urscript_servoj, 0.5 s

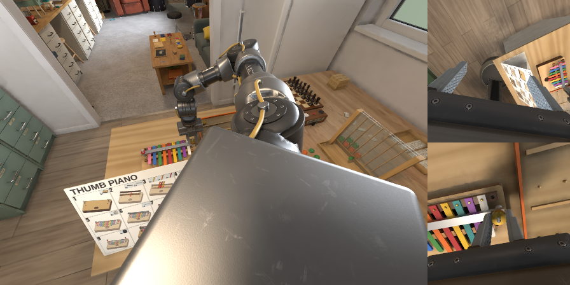R joints 70 72 -96 106 -67 -12 -9, 387 -493 868, 0 0 -100, -76 -65 0, 25. L joints 127 -11 -142 43 -85 66 128, 624 108 1279, 0 0 -100, 0 -100 0, 110. Torso joints 813. Head -66 52. Camera 81 -69 1502, 25 -56 -79, -91 -41 0
servoj([1.2304, 1.2564, -1.6819, 1.8423, -1.1737, -0.2096, -0.1550]) # right
rq_move(198) # right
servoj([2.2175, -0.1870, -2.4721, 0.7483, -1.4751, 1.1490, 2.2425]) # left
rq_move(0) # left
set_torso([0.813])
set_head([-1.1529, 0.9062])

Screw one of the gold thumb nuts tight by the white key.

servoj([1.2148, 1.2567, -1.6618, 1.8398, -1.1797, -0.2163, 0.0468]) # right
rq_move(206) # right
servoj([2.2171, -0.1898, -2.4776, 0.7463, -1.4720, 1.1541, 2.2434]) # left
set_head([-1.1510, 0.9063])
